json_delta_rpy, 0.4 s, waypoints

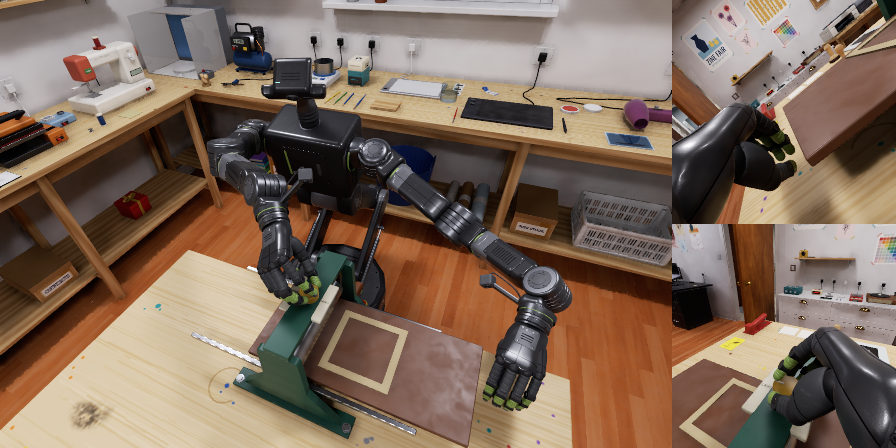R 652 305 1081, 15 68 -71, 94 13 32, 20, tips 15 26 124, 20 55 125, 3 69 124, -13 62 122, -27 59 110. L 632 649 921, 53 -11 -84, -82 17 -54, 5, tips 15 -37 124, 21 -57 126, 4 -57 125, -12 -57 122, -28 -59 109. Camera 997 532 1589, -68 -33 -66, -41 91 -4

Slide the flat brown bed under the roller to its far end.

{"right": {"position": {"x": 1.5, "y": -1.7, "z": -3.1}, "rotation": {"roll": 0.1, "pitch": 0.7, "yaw": -0.2}, "grip": 0.04, "thumb": {"thumb_x": 4.4, "thumb_y": 37.0, "thumb_z": -16.0}, "index": {"index_x": -0.9, "index_y": -22.8, "index_z": -11.1}, "middle": {"middle_x": 1.3, "middle_y": -11.6, "middle_z": -3.4}, "ring": {"ring_x": 0.4, "ring_y": -8.0, "ring_z": -3.0}, "little": {"little_x": 0.0, "little_y": -0.9, "little_z": -0.5}}, "left": {"position": {"x": 0.3, "y": -4.2, "z": 0.6}, "rotation": {"roll": 0.0, "pitch": 0.1, "yaw": -0.3}, "grip": 0.06, "thumb": {"thumb_x": 0.0, "thumb_y": 0.3, "thumb_z": 0.1}, "middle": {"middle_x": -0.7, "middle_y": -0.3, "middle_z": 0.4}, "ring": {"ring_x": 0.0, "ring_y": 0.2, "ring_z": 0.0}, "little": {"little_x": 0.8, "little_y": 0.2, "little_z": -0.7}}}
